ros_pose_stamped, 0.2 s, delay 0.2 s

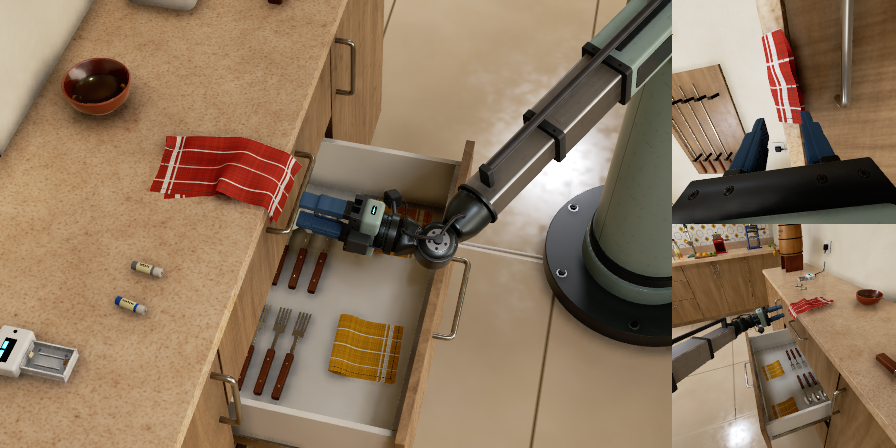R 940 10 418, 70 -70 13, 9 -10 -99, 41. Camera 1451 991 1770, -31 -54 -78, -86 51 -1
pose: {position: {x: 0.9400, y: 0.0095, z: 0.4177}, orientation: {x: -0.253, y: 0.607, z: -0.696, w: 0.288}}
gripper: {position: 0.0413}

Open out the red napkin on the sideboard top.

pose: {position: {x: 0.9469, y: 0.0034, z: 0.3947}, orientation: {x: -0.206, y: 0.495, z: -0.780, w: 0.323}}
gripper: {position: 0.0298}
